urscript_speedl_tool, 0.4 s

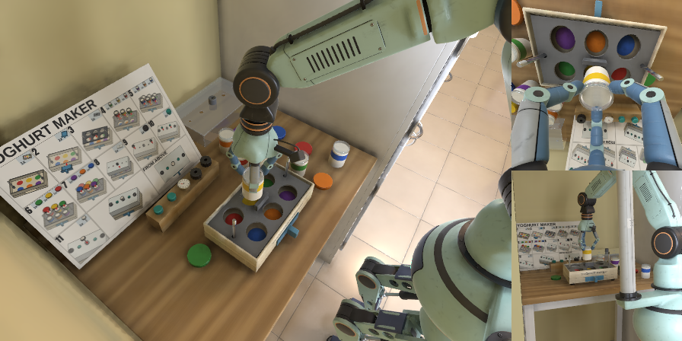R 15 538 422, -1 100 0, -86 -1 -51, 40, tips 0 -29 145, 24 14 145, -24 14 145. Base. Camera 1527, 3 78 63, 100 -4 0

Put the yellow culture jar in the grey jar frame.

speedl(in_tool([-0.019, -0.011, 0.050, -0.01, 0.00, 0.06]), a=5)
rq_move(209)
set_thumb([0.000, 0.000, 0.000])
set_index([0.000, 0.000, 0.000])
set_middle([0.000, 0.000, 0.000])
set_base([0.000, 0.000, 0.000])
